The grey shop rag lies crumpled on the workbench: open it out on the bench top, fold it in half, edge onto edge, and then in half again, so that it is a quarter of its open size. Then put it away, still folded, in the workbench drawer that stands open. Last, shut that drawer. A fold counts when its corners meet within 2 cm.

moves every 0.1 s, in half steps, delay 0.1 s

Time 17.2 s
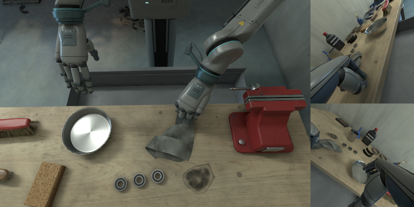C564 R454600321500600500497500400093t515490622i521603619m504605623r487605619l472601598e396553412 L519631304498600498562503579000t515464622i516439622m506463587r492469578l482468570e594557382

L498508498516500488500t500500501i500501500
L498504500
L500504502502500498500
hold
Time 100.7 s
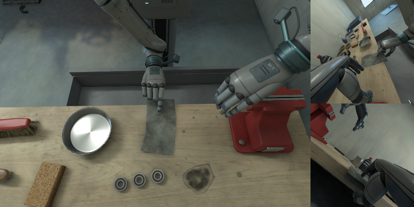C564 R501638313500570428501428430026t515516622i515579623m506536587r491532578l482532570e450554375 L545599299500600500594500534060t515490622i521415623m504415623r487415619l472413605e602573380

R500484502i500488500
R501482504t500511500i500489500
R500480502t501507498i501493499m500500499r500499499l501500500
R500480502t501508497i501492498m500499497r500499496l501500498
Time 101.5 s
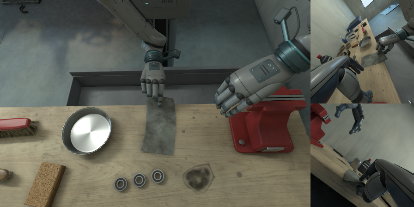C564 R501631313500570428500428430000t516534620i517558621m507535583r492531575l482532567e447549378 L545599300500600500594500534060t515490622i521415623m504415623r487415619l472413605e602573380

R500488500t499496502i499506501m499502505r500501503l500501502
Rm500502506r500501503
Rt499495502
Rr500501502l500500502
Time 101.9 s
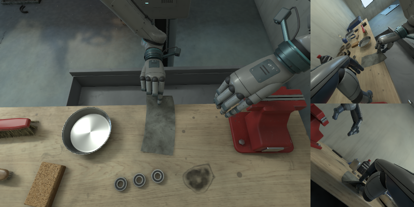C564 R501628313500570428501428430000t515534621i516561622m506535585r492531576l482532567e445548379 L545599300500600500594500534060t515490622i521415623m504415623r487415619l472413605e602573380

hold
Rt500504500i499502500l500500503
Rt500506500i500499500l500500502
Ri500499500
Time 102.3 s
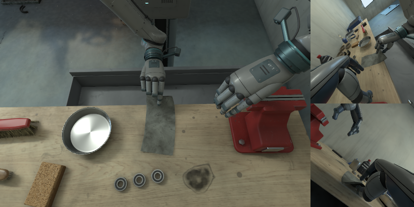C564 R501628313500569428501428431002t515534622i515564622m506536587r492532578l482532570e445548379 L545599299500600500594500534060t515490622i521415623m504415623r487415619l472413605e602573380

Rt500505500i500499500
Rt500504500i500498500
Rt500504500i501496499
Rt500504500i501495499
Rt500505499
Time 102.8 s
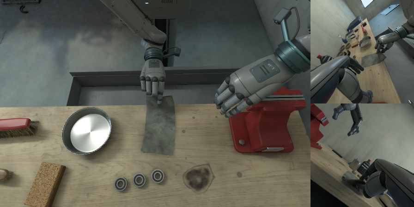C564 R501628313500570428501428430000t515539622i516560622m506537587r492532578l482532570e445548379 L545599299500600500594500534060t515490622i521415623m504415623r487415619l472413605e602573380

Ri499504501
Rt500506499
Ri500501500
Ri501497499
Rt499506499
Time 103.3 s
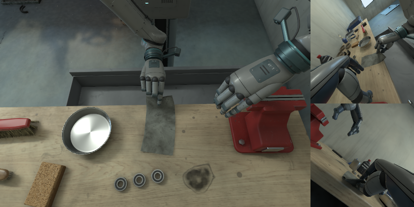C564 R501628313500570428501428430000t516541623i516561622m506537587r492532578l482532570e445548379 L545599299500600500594500534060t515490622i521415623m504415623r487415619l472413605e602573380

Ri499503501
Rt500507499i499506501
hold
Rt499507498i500499500
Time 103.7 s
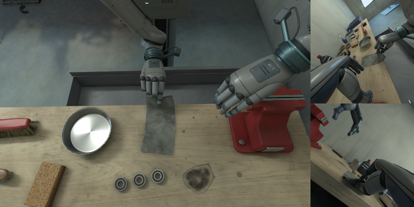C564 R501628313500570428501428430000t516541624i516564622m506538588r492532578l482532570e445548379 L545599299500600500594500534060t515490622i521415623m504415623r487415619l472413605e602573380

Ri501496499
Rt499503498
Ri500497499
Ri499504501
Rt499502499i499505501
